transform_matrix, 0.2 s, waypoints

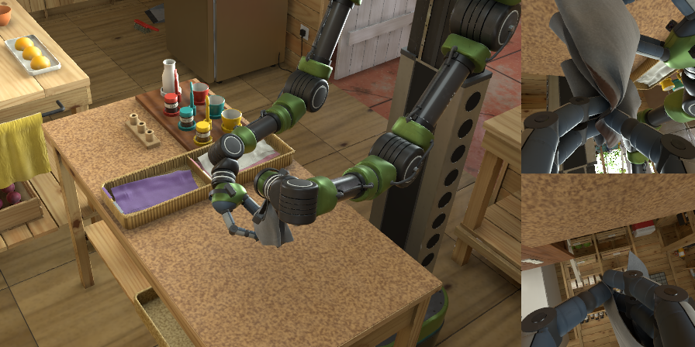R 633 128 157, -11 91 -40, -99 -5 16, 0, tips 0 -5 142, 12 4 144, -12 4 144. L 590 155 288, -54 -48 -69, 41 -87 28, 0, tips 0 5 141, 12 -7 145, -12 -8 144. Base. Camera 1273 999 1183, -47 -63 -61, -82 57 3
right matrix: -0.122 -0.986 -0.113 0.633 -0.417 -0.052 0.907 0.128 -0.901 0.158 -0.405 0.157; gripper: 0.000; thumb: 0.000 -0.005 0.142; index: 0.012 0.004 0.144; middle: -0.012 0.004 0.144
left matrix: 0.734 0.412 -0.540 0.590 0.134 -0.867 -0.480 0.155 -0.666 0.280 -0.691 0.288; gripper: 0.000; thumb: 0.000 0.005 0.141; index: 0.012 -0.007 0.145; middle: -0.012 -0.008 0.144
base: 0.000 0.000 0.000

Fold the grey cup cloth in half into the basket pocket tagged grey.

right thumb: 0.000 0.008 0.135; index: 0.012 -0.007 0.139; middle: -0.012 -0.007 0.139
left thumb: 0.000 -0.007 0.135; index: 0.012 0.004 0.139; middle: -0.012 0.003 0.140
